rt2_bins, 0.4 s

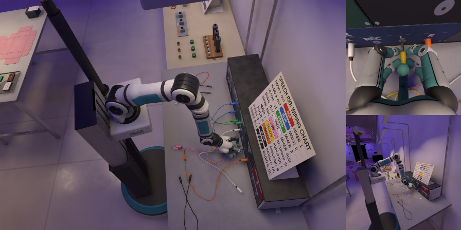R 591 -219 897, 65 -16 -74, -72 -44 -54, 24, tips 0 -25 147, 24 -8 147, 7 13 145, 12 -17 93, -14 -1 144. Base. Camera 263 -729 2225, 2 54 -84, 96 -23 -13

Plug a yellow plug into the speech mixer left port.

0 133 127 128 128 128 128 240 128 128 128 128 128 128 128 128 128 128 128 128 128 128 128 128 128 128
